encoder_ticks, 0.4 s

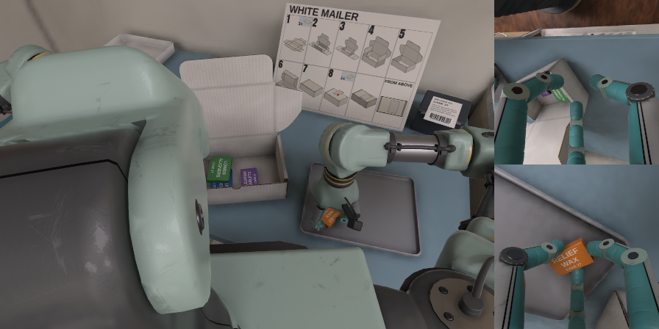R joints 76 51 -87 134 115 -110 47, 354 -208 883, 0 0 -100, 32 95 0, 33, tips 0 -26 146, 19 11 145, -22 14 146. L joints 102 57 -92 117 -100 94 121, 429 214 1024, 0 -31 -95, -1 95 -31, 37, tips 0 27 147, 23 -13 146, -23 -13 147. Torso joints 357. Base. Camera -13 -47 1511, 65 3 -76, -3 -100 -6
2916,2625,1062,3573,3351,792,2588,33,0,-26,146,19,11,145,-22,14,146,3209,2702,998,3374,910,3121,3424,37,0,27,147,23,-13,146,-23,-13,147,357,0,0,2048

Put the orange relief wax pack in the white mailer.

3085,2560,1117,3499,3600,694,2394,18,0,-14,142,12,7,142,-11,2,140,3210,2702,999,3372,911,3123,3423,38,0,27,147,23,-13,147,-23,-13,147,356,0,0,2048
